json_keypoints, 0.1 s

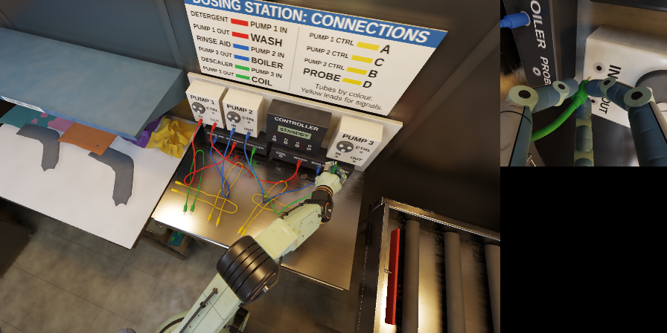R 728 -265 1081, 92 -13 -37, 29 -42 86, 11, tips 0 -15 146, 10 5 145, -12 7 147. Base. Camera 199 -141 1909, 44 20 -88, 38 -93 -2
{"arm": {"points": [617.7, -249.6, 1125.6, 723.6, -258.3, 1067.8, 732.6, -271.3, 1094.5], "thumb": [0.0, -15.1, 146.1], "index": [10.3, 5.2, 145.1], "middle": [-12.0, 6.9, 146.6]}, "base": [0.0, 0.0, 0.000]}

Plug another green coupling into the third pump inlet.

{"arm": {"points": [626.5, -248.9, 1124.3, 734.7, -259.1, 1072.7, 740.4, -267.4, 1090.0], "thumb": [0.0, -9.0, 143.2], "index": [5.1, 1.9, 142.4], "middle": [-5.7, 2.4, 143.1]}}
